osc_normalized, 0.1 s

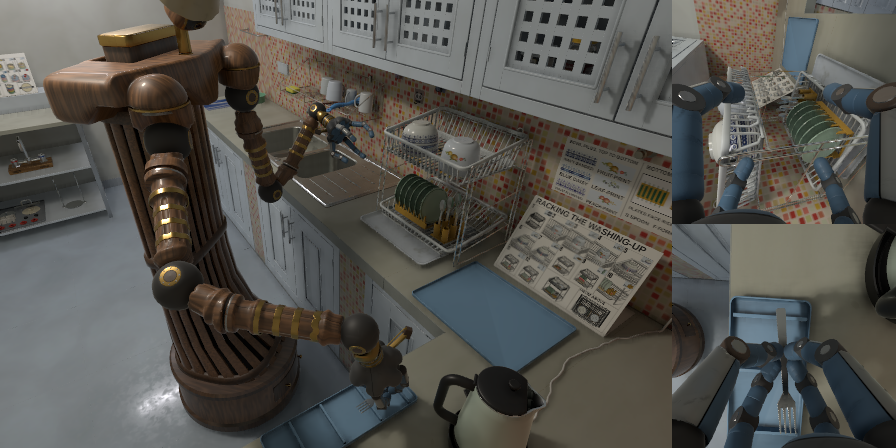R 764 -526 69, 22 26 -94, 11 -96 -24, 11, tips 0 -14 177, 13 0 178, 1 16 178, -16 -1 178. L 498 409 323, 78 -55 -32, -61 -52 -59, 130, tips 0 75 179, 74 0 179, 0 -75 179, -74 0 179. Base. Camera 799 -1179 980, -20 82 -54, 97 24 0

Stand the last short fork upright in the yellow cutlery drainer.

[0.000, 0.000, 0.000, 0.000, 0.000, 0.000, 0.93, 0.000, 0.000, 0.000, 0.000, 0.000, 0.000, 0.000, 0.000, 0.000, 0.000, 0.000, 0.000, 0.000, 0.000, 0.000, 0.000, 0.000, 0.000, -0.33, 0.000, 0.000, 0.000, 0.000, 0.000, 0.000, 0.000, 0.000, 0.000, 0.000, 0.000, 0.000, 0.000, 0.000, 0.000]
